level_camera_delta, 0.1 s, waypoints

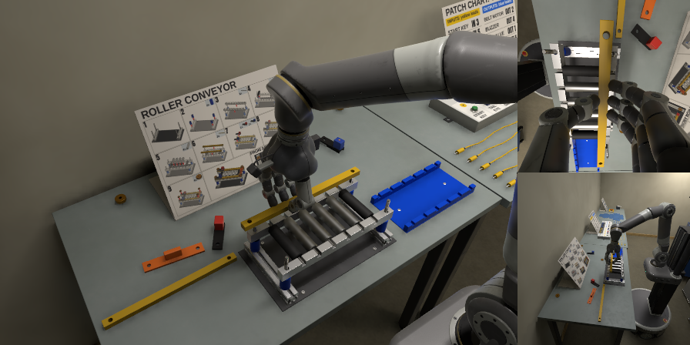R 57 661 636, -1 100 3, -53 -3 85, 12, tips 0 -19 175, 30 16 178, 0 16 178, -30 17 178. Base. Camera 1635, -1 67 74, 100 1 0

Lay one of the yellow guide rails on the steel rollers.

R504503502499498500489t500527487i500485494m500485494r500485494 B500500500
